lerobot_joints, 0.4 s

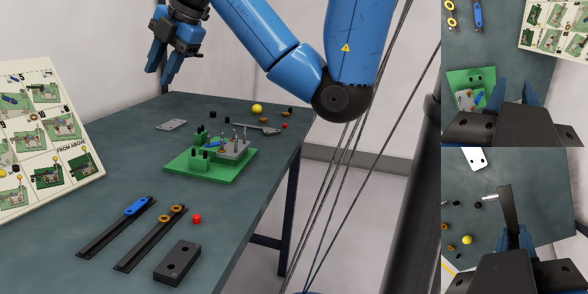R joints 14 60 30 0 -91 -94, 712 -375 218, 0 0 -100, 99 -17 0, 20. L joints -3 -4 138 -2 -106 88, 447 200 253, 46 0 -89, 88 -9 46, 33. Torso joints 819. Base. Camera 36 795 379, 38 -85 -37, -91 -42 3
{"right_j1.pos": 14.1, "right_j2.pos": 60.4, "right_j3.pos": 30.2, "right_j4.pos": 0.0, "right_j5.pos": -90.7, "right_j6.pos": -94.4, "right_grip.pos": 21, "left_j1.pos": -3.3, "left_j2.pos": -4.5, "left_j3.pos": 138.3, "left_j4.pos": -1.6, "left_j5.pos": -106.2, "left_j6.pos": 87.6, "left_grip.pos": 35, "t1.pos": 818.6, "forward.pos": 0.0, "left.pos": 0.0, "turn_left.pos": 0.0}

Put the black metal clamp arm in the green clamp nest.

{"right_j1.pos": 12.2, "right_j2.pos": 52.2, "right_j3.pos": 46.3, "right_j4.pos": 0.1, "right_j5.pos": -98.5, "right_j6.pos": -93.0, "right_grip.pos": 0, "left_j1.pos": 0.1, "left_j2.pos": -4.7, "left_j3.pos": 135.9, "left_j4.pos": -0.4, "left_j5.pos": -106.2, "left_j6.pos": 85.9, "left_grip.pos": 35, "t1.pos": 818.8, "forward.pos": -0.3, "left.pos": 0.0, "turn_left.pos": 0.0}
